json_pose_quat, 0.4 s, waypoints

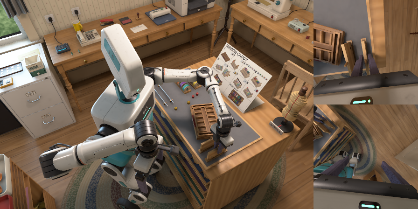R 326 -296 416, 0 0 -100, 0 -100 0, 128. L 520 99 80, 0 0 -100, 78 -62 0, 19. Base. Camera 533 -607 1212, -31 59 -75, 91 41 -6
{"right": {"position": [0.326, -0.296, 0.416], "rotation": [0.000, -1.000, 0.000, 0.000], "gripper": 0.128}, "left": {"position": [0.520, 0.099, 0.080], "rotation": [0.001, 0.900, 0.435, 0.001], "gripper": 0.019}, "base": [0.000, 0.000, 0.000]}

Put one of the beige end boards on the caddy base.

{"left": {"position": [0.520, 0.099, 0.084], "rotation": [0.001, 0.900, 0.436, 0.002], "gripper": 0.000}}
